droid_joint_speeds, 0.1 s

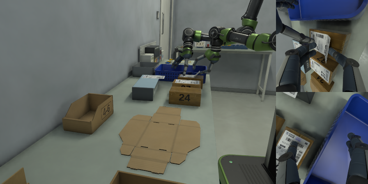R joints 3 5 90 39 -95 58, 547 -170 89, 36 5 -93, 40 -91 11, 126, tips 0 -77 145, 12 74 146, -12 74 146. L joints -47 2 98 0 -99 34, 439 -84 110, 63 -14 -76, -74 16 -65, 30, tips 0 24 145, 12 -23 147, -12 -23 147. Torso joints 757. Base. Camera 639 1218 374, 12 -94 -30, -99 -13 -1

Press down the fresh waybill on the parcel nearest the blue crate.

[0.00, 0.00, 0.00, 0.00, 0.00, 0.00, 0.06, 0.000, 0.015, 0.002, 0.000, 0.000, 0.000, 0.000, 0.000, 0.000, 0.00, 0.00, 0.01, 0.00, -0.01, 0.00, 0.78, 0.000, 0.000, 0.000, 0.000, 0.000, 0.000, 0.000, 0.000, 0.000, 0.000, 0.000, 0.000, 0.00]
